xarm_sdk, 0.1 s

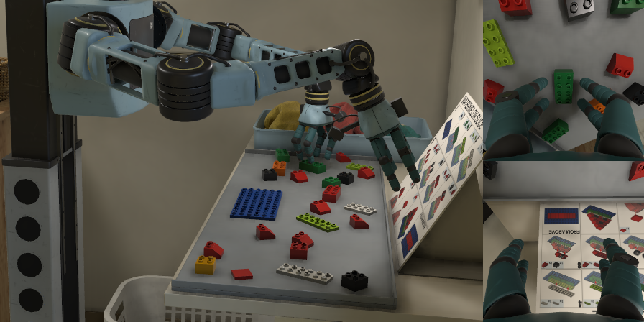R 663 -247 176, 48 0 -88, 0 100 0, 112, tips 19 -66 131, 19 66 131, -19 66 131, -19 -66 131. L 483 315 51, 0 0 -100, -62 -78 0, 46, tips 18 31 131, 19 -31 131, -19 -31 131, -19 30 131. Base. Camera 552 -1675 559, -12 96 -26, 99 13 3
right.set_servo_cartesian([663.3, -247.4, 175.9, -179.7, 28.9, -179.9])
right.set_gripper_position(850)
right.move_thumb(18.6, -65.9, 131.1)
right.move_index(18.6, 65.7, 131.2)
right.move_middle(-18.6, 65.7, 131.2)
right.move_ring(-18.6, -65.7, 131.2)
left.set_servo_cartesian([483.5, 315.5, 50.8, 179.9, 0.0, -38.4])
left.set_gripper_position(349)
left.move_thumb(18.5, 31.3, 131.4)
left.move_index(18.6, -30.8, 131.2)
left.move_middle(-18.6, -30.8, 131.2)
left.move_ring(-18.6, 30.4, 130.8)
base.move(0.0, 0.0, 0.0)

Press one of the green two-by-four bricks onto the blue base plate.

right.set_servo_cartesian([663.3, -247.3, 175.8, -179.7, 28.9, -179.8])
right.move_thumb(18.6, -65.8, 131.2)
left.set_servo_cartesian([483.5, 315.8, 47.1, 179.9, 0.0, -38.4])
left.set_gripper_position(350)
left.move_thumb(18.5, 31.5, 131.5)
left.move_index(18.6, -30.6, 131.2)
left.move_middle(-18.6, -30.6, 131.2)
left.move_ring(-18.6, 30.8, 130.9)
base.move(0.2, 0.0, 0.0)
